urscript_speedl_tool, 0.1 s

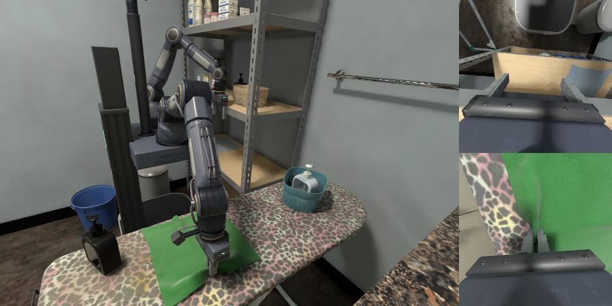R -26 539 418, 1 100 -3, -52 3 85, 8. L -47 305 1238, 0 100 0, -53 0 85, 110. Camera 1197, 2 41 91, 100 -4 0

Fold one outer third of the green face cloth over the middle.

speedl(in_tool([0.005, 0.034, -0.013, 0.53, -0.01, -0.01]), a=5) # right
rq_move(241) # right
speedl(in_tool([0.000, 0.000, 0.000, 0.00, 0.00, 0.00]), a=5) # left
rq_move(0) # left
